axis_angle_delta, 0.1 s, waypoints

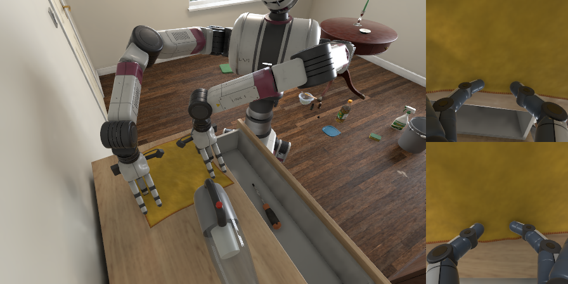R 661 -303 205, 0 0 -100, 65 76 0, 36, tips 0 -28 145, 23 103 129, 0 26 147, -23 103 129. L 480 -149 207, 0 0 -100, -65 -76 0, 36, tips 0 28 145, 23 -103 129, 0 -26 147, -23 -103 129. Camera 962 45 826, -65 -21 -73, -31 95 0

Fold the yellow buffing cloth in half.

right position: 0.0 0.0 -0.2; rotation: -0.19 -0.44 0.88 0.8; thumb: 0.0 0.0 0.0; middle: 0.0 0.0 0.0
left position: 0.0 0.0 -0.2; rotation: -0.67 -0.26 0.69 0.7; gripper: 3.6; thumb: 0.0 -0.1 0.0; index: 0.0 0.0 0.0; middle: 0.0 0.0 0.0; ring: 0.0 0.0 0.0
